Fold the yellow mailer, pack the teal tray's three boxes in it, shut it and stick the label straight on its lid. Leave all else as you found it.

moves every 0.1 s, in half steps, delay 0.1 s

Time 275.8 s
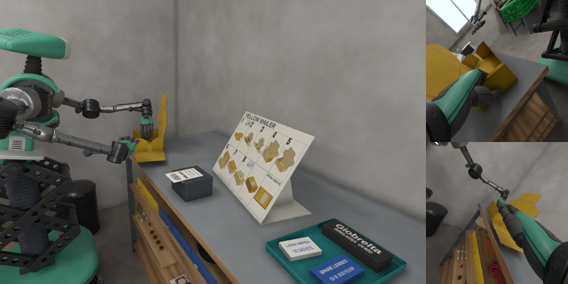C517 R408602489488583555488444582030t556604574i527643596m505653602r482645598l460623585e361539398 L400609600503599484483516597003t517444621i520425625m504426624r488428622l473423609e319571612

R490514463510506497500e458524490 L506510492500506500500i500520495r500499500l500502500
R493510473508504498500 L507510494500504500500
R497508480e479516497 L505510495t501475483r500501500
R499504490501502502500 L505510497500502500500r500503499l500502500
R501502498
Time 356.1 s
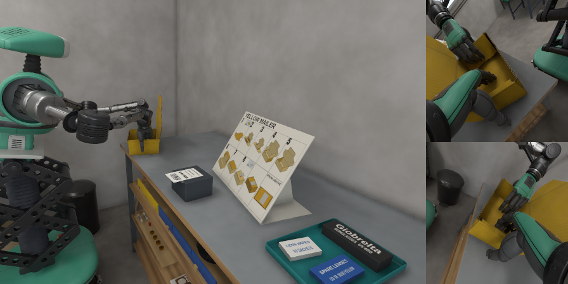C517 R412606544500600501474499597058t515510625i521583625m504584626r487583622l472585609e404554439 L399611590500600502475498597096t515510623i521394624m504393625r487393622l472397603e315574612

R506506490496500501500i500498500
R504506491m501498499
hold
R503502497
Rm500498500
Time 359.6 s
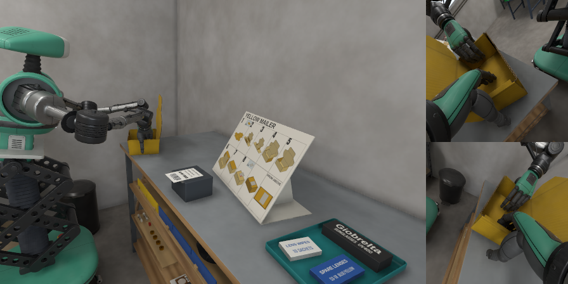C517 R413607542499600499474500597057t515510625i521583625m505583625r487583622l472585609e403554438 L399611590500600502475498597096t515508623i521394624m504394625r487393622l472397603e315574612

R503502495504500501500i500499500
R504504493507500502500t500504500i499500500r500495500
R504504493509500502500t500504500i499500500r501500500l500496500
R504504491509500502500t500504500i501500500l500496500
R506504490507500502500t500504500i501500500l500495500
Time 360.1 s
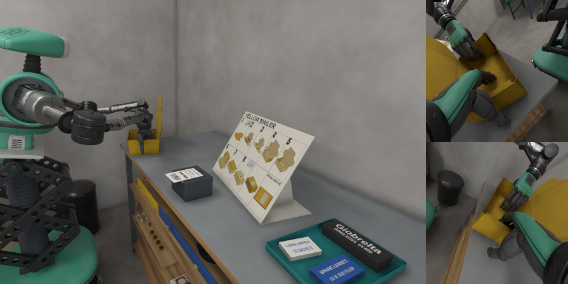C517 R413607541499600505474495596053t515516625i520583625m504583626r487581622l472579609e402554436 L399611590500600502475498597096t515509623i521394624m504394625r487393622l472397603e315574612

R504504493505500503500t500504500l501500500 Lt500499500
Rt500504500r499500500
Rt500504500
R504502499t500504500l499500500
Rt500504500l499500500 Lt501500500m500506501
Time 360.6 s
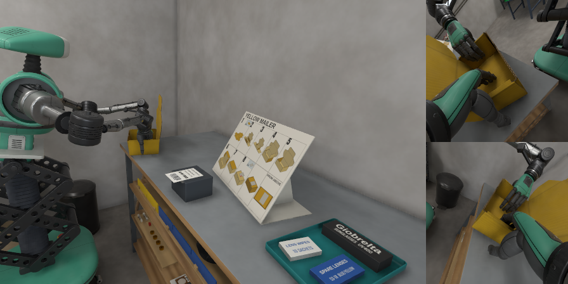C517 R414607540497600508474492596048t515521625i521583625m504584626r487583622l473579609e401554434 L399611590500600502475498597096t515508623i521394624m504393625r487393622l472397603e315574612

Rt500504500l500500499
Rt500504500l501500500
Rt500504500 Lt501500501m499507502
Rt500504500
Rt500504500l500499500
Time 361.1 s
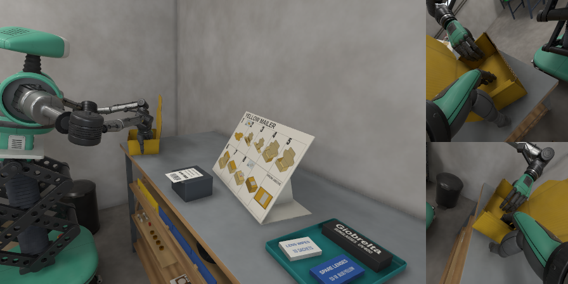C517 R414607540497600508474492596042t516527625i521584625m504584626r487583622l473580609e401554434 L399611590500600502475498597096t516509623i521394624m504393625r487393622l472397603e315574612

Rt499504500
Rt499503500 Lt500498500
Rt500503500 Lm500508502
Rt500504500
Rt500504500 Lt500498501
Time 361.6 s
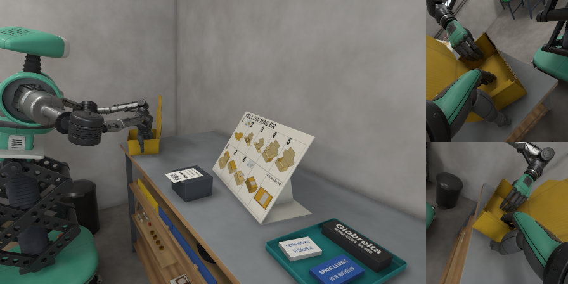C517 R414607540497600508474492596036t515533625i521584625m504584626r487583622l473580609e401554434 L399611590500600502475498597096t516508623i521394624m504393625r487393622l472397603e315574612

Rt500504499 Lm500508503
Rt500504499 Lt499498501
Rr501500500
Lt499499500m500509502
hold
Lm500509502
Lm500509502
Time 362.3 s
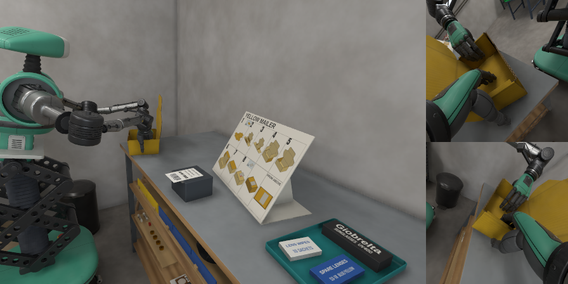C517 R414607540497600508474492596031t515538624i521584625m504584626r488583622l473580609e401554434 L399611590500600502475499597096t515508623i521394624m504393625r487393622l472397603e315574612

Rt500499500 Lt501500500
Rt500501499i500497500m500498499
Rt501510496i499492500m500495499r500498500
Rt502520492i499487499m500492499r500497500 Lt500499500
Rt503521490i499485498m500492498r500496499 Lm500509502
Ri500486498m500492498r500496499l500499500
Rt502513493i500486498l500498500 Lt500499501
Rr500496500
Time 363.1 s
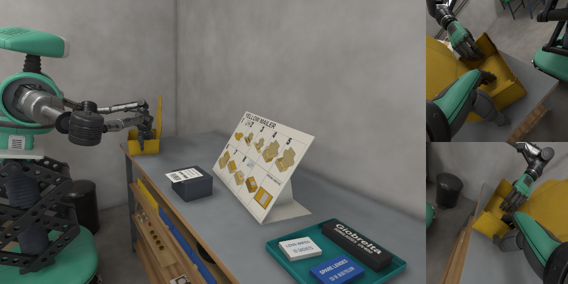C517 R414608540497600508474492596018t516548620i521580625m504581625r488581621l473579609e401554434 L399611590500600502475498597096t516508623i521394624m504393625r487393622l472397603e315574612

hold
Rl499500500 Lt500499500m500510502
R503502497502502501500
R503504497504502501500
R505504495506500500500 Lm500510502
R504504493507500502500
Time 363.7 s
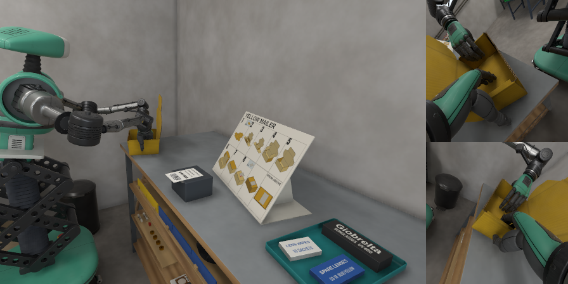C517 R414608540497599510474490596017t516548620i521580625m504581625r488580622l472579609e401554433 L399611590500600502475498597096t516509623i521394624m504393625r487393622l472397603e315574612

Rl501499500
R505502495t501512494i499486498
hold
Lm500511502
Lt500499500
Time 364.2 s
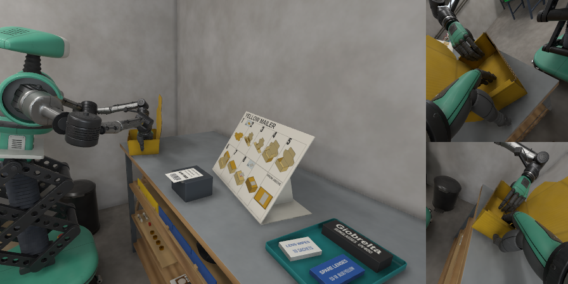C517 R414608539496599513474486596017t516549619i521580625m504581625r488581622l473579609e400555432 L399611590500600502475498597096t516509623i521394624m504393625r487393622l472397603e315574612

Rt501511495
hold
Lt500499501
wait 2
Lt500498500m500512502
Lt500499500
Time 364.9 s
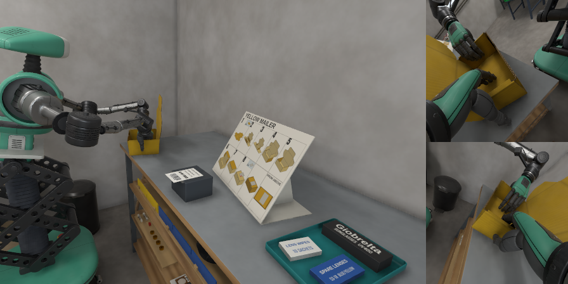C517 R414608539496599513474486596016t516549620i521580625m504580625r488580622l473579609e400555432 L399611590500600502475498597096t516509623i521394624m504392625r487393622l472397603e315574612

Lm500513502
Rm501493499r500496500l501498500
hold
hold
Rt501512494r500496499
Lt499499500
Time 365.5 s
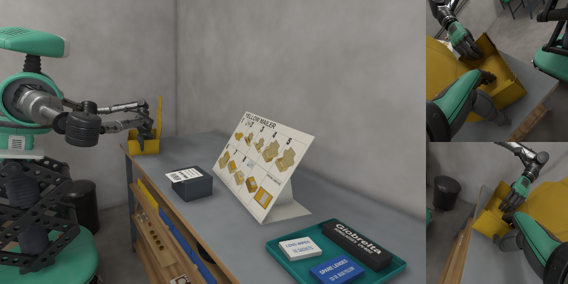C517 R414608539496599513474486596016t516549620i521579625m504580625r488580622l473579609e400555432 L399611590500600502475498597096t516509623i521394624m504393625r487393622l472397603e315574612

hold
Lm500513502
Lt500499500
Lm500513503
hold
L497522505
hold
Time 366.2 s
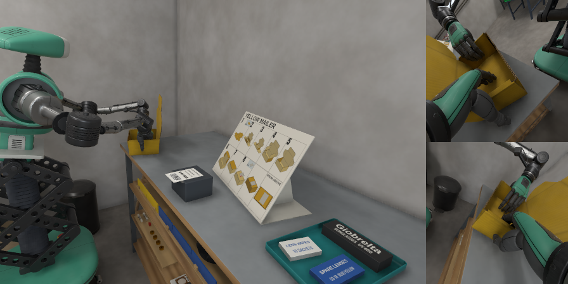C517 R414608539496599513474486596015t516549620i521579625m504580625r488580621l473579609e400555432 L399611590500600502475499597096t515508623i521394624m504394625r487393622l472397603e315574612

Lt501500500
Rt501511495m500493499l500498500
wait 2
Rt501512494i500486498
Lm501513502
hold
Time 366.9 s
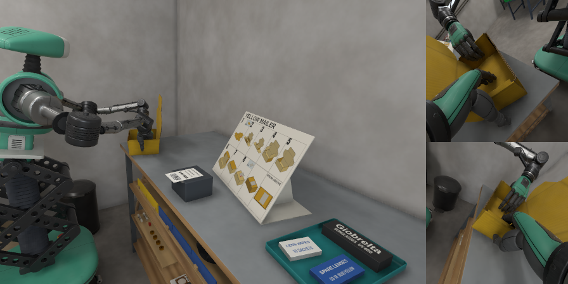C517 R414608539496599513474486596015t516549620i521579625m504579625r488579621l473578609e400555432 L399612590500600501475499597096t516508623i521394624m504393625r487393622l472397603e315574612

hold
Lm501513503
hold
Lm500513503
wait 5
Lt500499500
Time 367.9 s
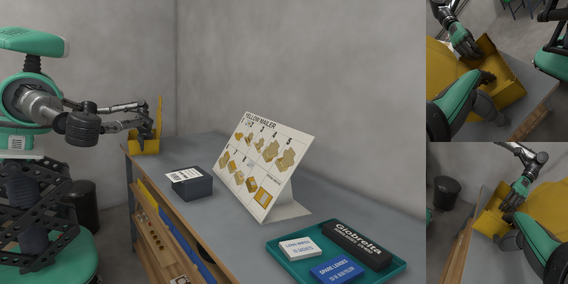C517 R414608539496599513474486596014t516549620i521578625m504579625r488579621l473578609e400555432 L399612590501600501475499597096t516508623i521394624m504393625r487393622l472397603e315574612

Rt503518490i499483497m500491498r501495500l500497500
Rt504524486i499479496m500489497 Lt499500500
R502504499r501494499
Rt503524485i499480495m500490497l501497500 Lm500514502
Rr500495499l501496500
Rt503522487m500493499r499496500l500495500
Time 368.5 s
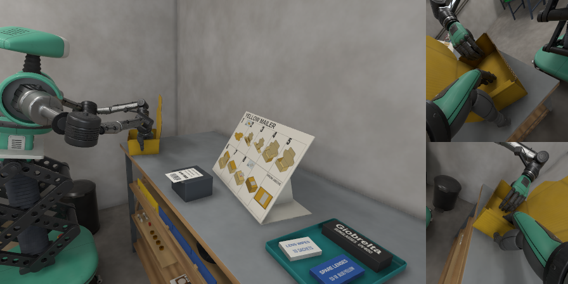C517 R414608539496599513474487596004t516554619i521571625m504572624r489574621l473576609e400555431 L400611590501600501475499597096t515509623i521394624m504394625r487393622l472397603e315574612

R501500504
Ri500484496
Rt504524486m501493498r500496500
Lt501499500m500512502
Rr500495499
Rt503524485
Lt500500501m500512503
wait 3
Lt500498500
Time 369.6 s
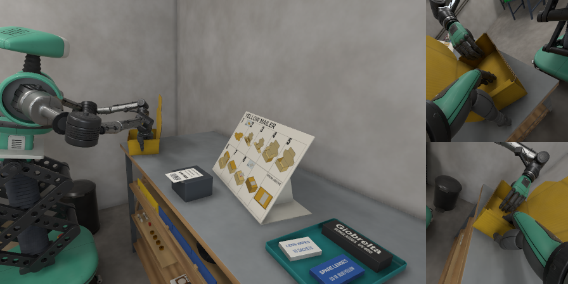C517 R414608539496599512474487596003t516553620i521571625m504572624r488572621l473574609e400555432 L399611590500600501475499597096t516509623i521394624m504394625r487393622l472397603e315574612

hold
Lt500499500
hold
Lt500499500
hold
Lm501511502
Lt500499501
R501506504502502501500t502518490i500487497m500494498r501495499
R501512502506502500500t501514493i500490498m500495499r501496499 Lm500511502
R501518502509504502500t500511495i500492498m500496499 Lt500499500
R500522500509504502500t500509495i500493498m500497499r500497499
Rt500508496i500495499m500498499r500498499l500498500 L499522502
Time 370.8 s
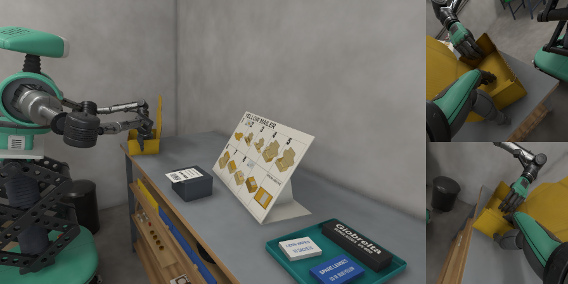C517 R414608539496599516474483595004t516552621i521571625m504572624r488572621l473574609e399555431 L399611590501600501475499597096t516508624i521394624m504394625r487393622l472397603e315574612

R502520499502502501500t500508496i500496499m500499499
R502520499t500507497i500497500r500499500
R502522499i500498500m499500500 Lm501511502
Rt500508497m500500501
hold
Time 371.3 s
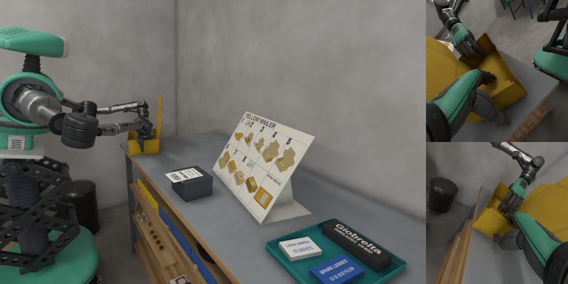C517 R414609539496598520474480595006t516551621i521571625m504571623r488572621l472575608e398555430 L399611590500600501475499597096t516508623i521394624m504394625r487393622l472397603e315574611

R502522499t500508497m501499500
hold
hold
R502522499t502510495i500495499 Lm501510502
hold
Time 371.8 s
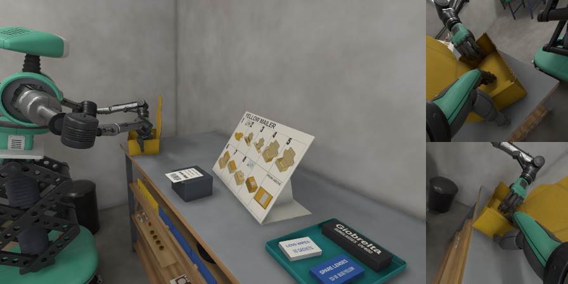C517 R414609539497598520474480595006t515550621i521571625m505571624r488572621l472575608e398555430 L399611590501600501475499597096t515508623i521394624m504394625r487393622l472397603e315574611

hold
R500524500
hold
hold
Rl500497501
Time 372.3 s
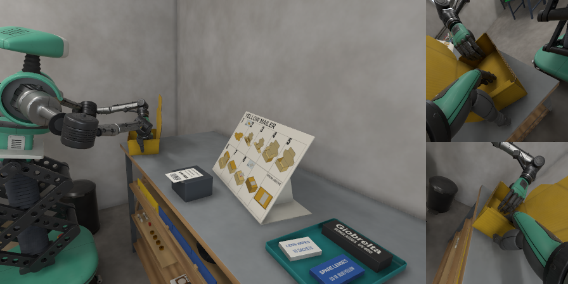C517 R414609539497598520474480595006t516550621i521570625m505571624r488571621l472575608e398555430 L399611590500600501475499597096t515508623i521394624m504394625r487393622l472397603e315574611

hold
R501522498l500497501 Lt501499500
Rl501498500
Lm501510503
hold
hold
hold
hold
hold
Lt499500500
hold
Lm501510502
hold
hold
hold
Lm501509502
hold
Lt501500500
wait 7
Lt500499500
hold
hold
hold
hold
hold
Lt499500500
hold
hold
hold
Lm502508501
hold
hold
hold
hold
L499522502t501500501m501509503
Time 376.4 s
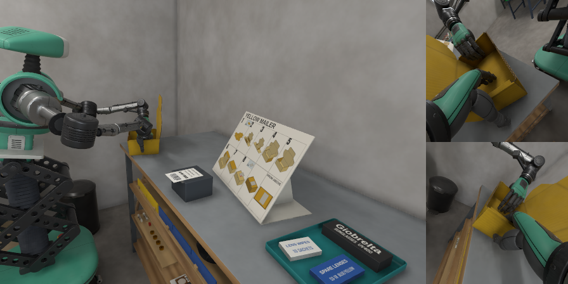C517 R414609539497598520474480595005t516550621i521570625m505571624r488571621l472577608e398555430 L399612590500600502475498597096t515508622i521394624m504393624r487393622l472397603e315574612

hold
hold
hold
Lt500498500
Lt500499500
L499524502m501510503
hold
hold
hold
hold
Lt500499500
hold
hold
Lm500509502
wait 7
Lt499500500
hold
hold
hold
hold
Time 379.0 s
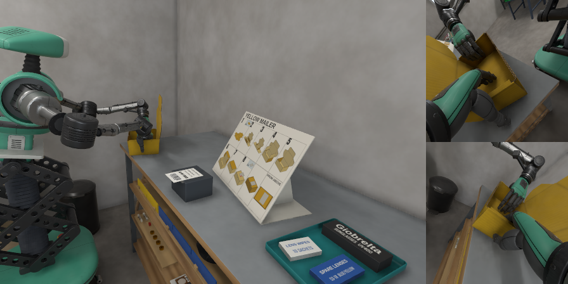C517 R414609539497598520474480595005t516550621i521570625m505571624r488571621l472577608e398555430 L399611590501600501475499597096t515508623i521394624m504394625r487393622l472397603e315574612

Lt500499500
Lt501499500
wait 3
R500518500495502505500t502514494i499494499m500498500r500498500 L498516507m501509502
R500516500493502506500t504524486i499487497m500495499r500497500l500496501 L496506509
R502514499491502506500t504526484i499486496m500494498r500496499 L497492513
R502510499491502504500t504528483i500484495m500492498r500495499 L497476513t500501500
R500508500491502504500 L501456510t500504501
R499504498491502504500i500483495 L501442504t499504500m500495499
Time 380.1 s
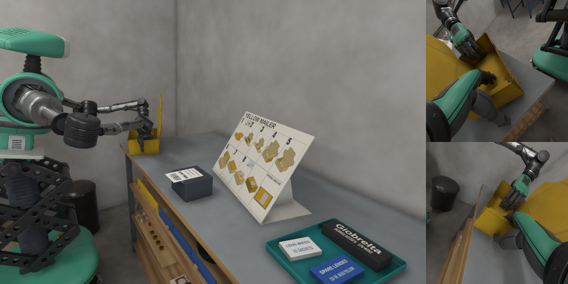C517 R414609539496599515474484595004t516552621i521570625m504571624r488571621l472575609e399555431 L399609592499600504475496597095t516508623i521394624m505402627r487393622l472397603e315573613

L501438502m499492498
Ri499482495 L499442504
Rt503526484i499481495l500498500 L497444505m499496499
L495444505
L491448506500496500500m500499500
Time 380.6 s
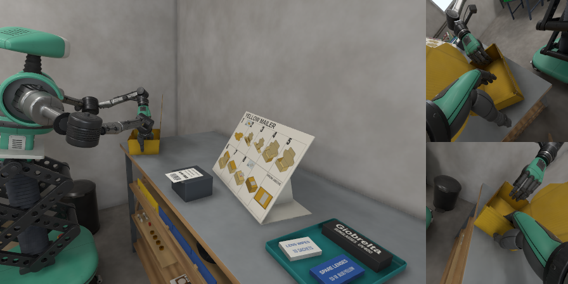C517 R414609539495599512475487596003t517553621i521571625m504571624r488570621l472573609e400555432 L398595593498600505475495597096t515512623i521394624m504395625r487393622l472397603e317567614

L489456507500492500500
L491472506498486499500
L493484504498482499500
L491492506498480499500
R500504500 L489492507499480498500
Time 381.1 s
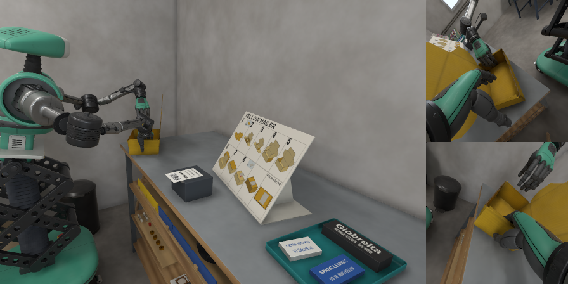C517 R414609539495599512475487596003t516553621i520571625m504571624r488570621l472572609e400555432 L396584595499600504466496594096t515512623i521394624m504394625r487393622l472397603e315565617

R500492500 L489492507499478496500
R502480499 L489492507497478497500
R505480497l500498500 L489492507497480497500
R508490492500498500500 L489492507499480498500e475502515
R515498486 L489494507499478498500
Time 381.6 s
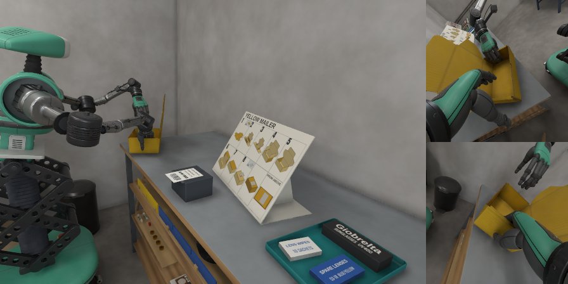C517 R415606539494599511476488596003t517553621i520571625m504570624r488569621l472571609e400554432 L394581596501600502449499586096t515512623i521394624m504394625r487393622l472397603e308567620

R520500482502496499500 L491494506498478499500
R525498477502494499500t502526483 L489494507497480497500
R528498474500492500500 L489496507497480497500
R532496473500492500500 L489496507499480498500
R532498473500492500500 L490496509499478498500
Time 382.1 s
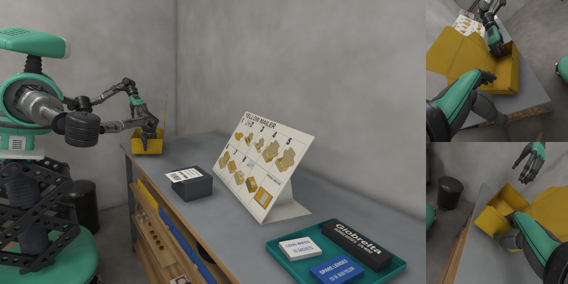C517 R420606534494599511471488595003t517553621i520571625m504570624r488569621l473570609e399554430 L391580598503600501434501575096t515512623i521394624m504394625r487393622l472397603e301568623

R532498471500494500500 L489496507497478497500
R532500471500494500500 L491496506497480497500
R532500471502492499500t501525483 L491494504499480498500
R532500471502492499500 L489496505499480498500
R532498473500492500500 L489496507497478497500
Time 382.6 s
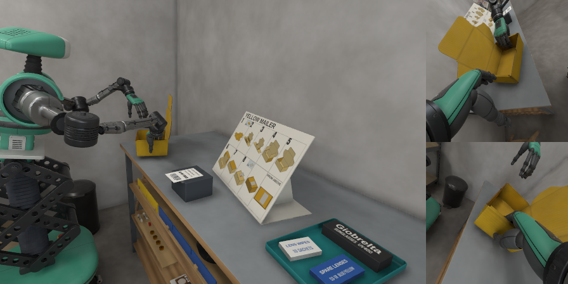C517 R429606527493599511465487593003t517553621i520571625m504570624r488569621l473570609e399554430 L389579600505600501421504561096t515512623i521394624m504394625r487393622l472397603e295569624

R531498475500492500500 L490496509497478497500
R531500475500492500500e506496507 L492498508499480498500
R530502472500494500500 L491498506499480498500
R530502472500494500500 L489498507498480499500
R530500472500492500500 L487496507497478497500
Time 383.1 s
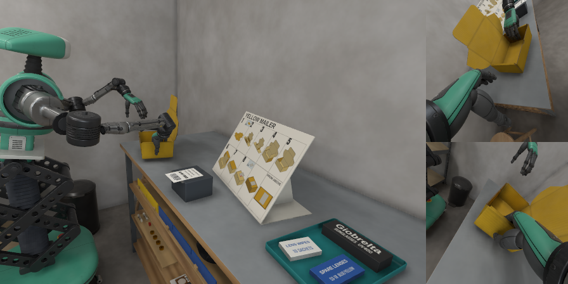C517 R437606520493599510459487590003t516553621i520571625m504570624r488569621l473570609e400554431 L387578602508600501411506544096t515512623i521394624m504394625r487393622l472397603e289570626

R530502472500492500500 L489498507499478496500
R532502473500492500500 L489500507499480498500
R532502473500492500500 L489500507499480498500
R530502474500494500500t501525484m500492497r500497500 L489498507499480496500e476492504
R525502477500494500500 L491498506499482496500
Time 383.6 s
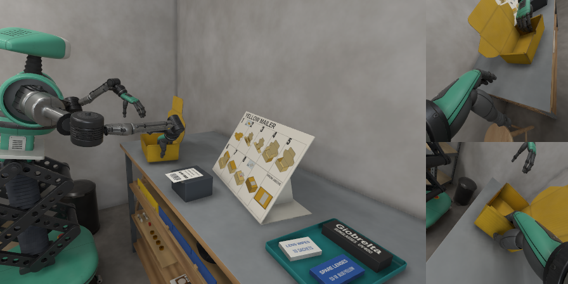C517 R445606513492599510452487587003t516553621i520571625m504570624r488569621l473570609e401555434 L384578604510600501404509526096t515512623i521394624m504394625r487393622l472397603e283570627

R522502482502494499500 L493500504498484499500
R519502487 L495500503498488501500
R514502490500498500500 L497500503500492500500
R507500494
hold
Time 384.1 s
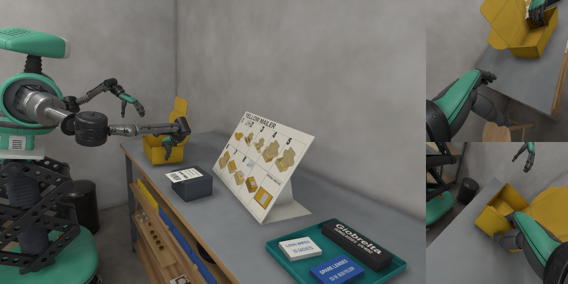C517 R450607508491599510449487585003t516553621i520571625m504570624r488569621l473570609e403555438 L382577605511599501402511514096t515512623i521394624m504394625r487393622l472397603e280569627

Rt500525484i501481494r500496499
hold
hold
hold
hold
